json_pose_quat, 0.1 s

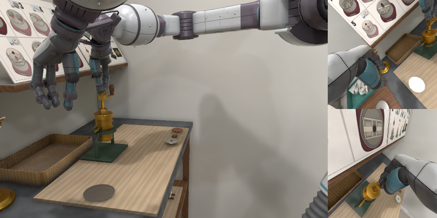R 737 -298 274, 1 0 -100, 8 -100 0, 0, tips 20 53 150, 28 64 152, 6 71 155. L 738 65 303, 0 0 -100, -89 46 0, 30, tips 21 -32 153, 30 -83 155, 5 -83 154. Base. Camera 476 667 433, 2 -97 -24, -100 -2 0
{"right": {"position": [0.737, -0.298, 0.274], "rotation": [0.001, 0.999, 0.042, 0.006], "gripper": 0.000, "thumb": [0.020, 0.053, 0.150], "index": [0.028, 0.064, 0.152], "middle": [0.006, 0.071, 0.155]}, "left": {"position": [0.738, 0.065, 0.303], "rotation": [0.000, -0.520, 0.854, -0.002], "gripper": 0.030, "thumb": [0.021, -0.032, 0.153], "index": [0.030, -0.083, 0.155], "middle": [0.005, -0.083, 0.154]}, "base": [0.000, 0.000, 0.000]}

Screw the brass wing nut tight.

{"right": {"position": [0.736, -0.297, 0.269], "rotation": [0.001, 0.999, 0.045, 0.001], "thumb": [0.024, 0.071, 0.143], "index": [0.029, 0.053, 0.147], "middle": [0.006, 0.062, 0.151]}, "left": {"position": [0.738, 0.065, 0.304]}}
